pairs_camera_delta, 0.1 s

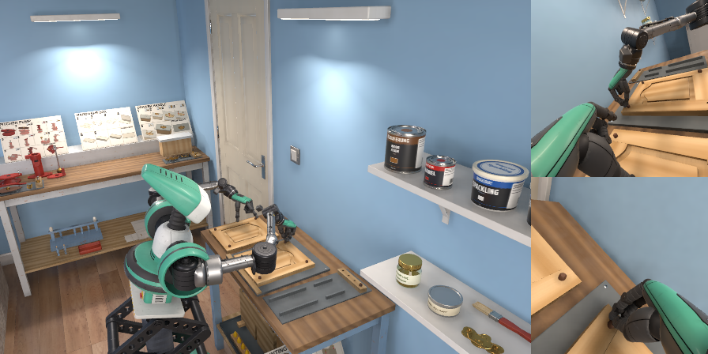R 96 300 1994, 3 92 39, 73 -29 62, 0, tips 15 48 123, 24 53 125, 5 51 124, -10 43 56, -22 42 51. L -93 209 2086, 23 97 1, -86 20 46, 72, tips 15 12 123, 15 -105 124, 6 -44 74, -10 -40 66, -21 -40 59. Base. Camera 1089, -2 -93 -38

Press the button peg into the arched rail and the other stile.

R: position x=+3 y=+13 z=+5 rotation rx=-0.6 ry=+0.1 rz=+0.2 thumb thumb_x=+2 thumb_y=+15 thumb_z=-8 index index_x=-3 index_y=-8 index_z=-3 middle middle_x=+0 middle_y=-8 middle_z=-4 ring ring_x=+0 ring_y=+0 ring_z=+0 little little_x=+0 little_y=+0 little_z=+0 | L: position x=+2 y=+0 z=+1 rotation rx=-0.1 ry=+0.0 rz=+0.1 grip=-1 thumb thumb_x=+0 thumb_y=-1 thumb_z=+0 index index_x=+0 index_y=+0 index_z=+0 middle middle_x=+0 middle_y=+0 middle_z=+0 ring ring_x=+0 ring_y=+0 ring_z=+0 little little_x=+0 little_y=+0 little_z=+0 | base forward=+0 left=+0 turn_left=+0.0
